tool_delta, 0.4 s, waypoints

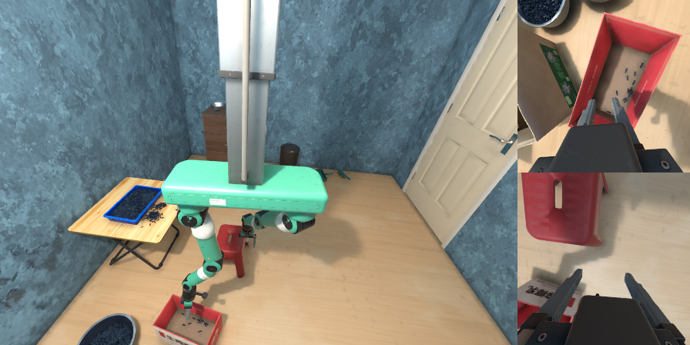R -18 1198 934, 0 100 0, 100 0 -4, 80. L -322 1316 562, -11 97 -20, -14 18 97, 30. Base. Camera 1587, 3 55 84, 100 -5 0

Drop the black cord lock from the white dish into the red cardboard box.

R500500500 L498495475501502497500 B500500500
